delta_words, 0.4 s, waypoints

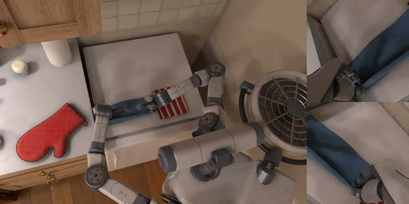R 153 1226 440, 13 94 -33, -36 35 87, 0, tips 15 38 125, 21 50 125, 4 49 125, -13 47 122, -28 49 109. L -55 1224 380, 8 94 -35, 22 -35 -91, 0, tips 15 -39 125, 21 -52 126, 4 -49 126, -12 -47 122, -28 -49 109. Camera 1252, 13 92 37, 99 -14 0

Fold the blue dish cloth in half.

R right 3 down 3 near 9 tipnear 1 tipright 1t502518494i499490496m500496498r500501500l500500500 L right 3 down 3 near 9 tipnear 1t502482493i499510497m501506497r500499500l500499500
